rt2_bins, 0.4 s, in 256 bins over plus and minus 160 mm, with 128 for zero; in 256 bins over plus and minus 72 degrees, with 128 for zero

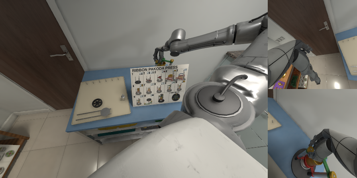R 535 -578 222, -1 0 -100, 98 -18 -1, 17, tips 16 34 134, 27 69 135, 6 66 134, -11 47 60. L 582 312 466, 0 0 -100, -100 0 0, 104, tips 9 10 133, 25 -112 135, 7 -113 135, -11 -113 131. Base. Head -35 50. Camera 117 -46 641, 52 -36 -77, -57 -82 0

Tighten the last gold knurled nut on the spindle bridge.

0 128 129 128 128 127 94 250 128 128 127 128 128 127 128 127 127 128 128 128 128 129 128 128 128 128 0 128 128 128 128 128 128 128 128 128 128 128 128 128 128 128 128 128
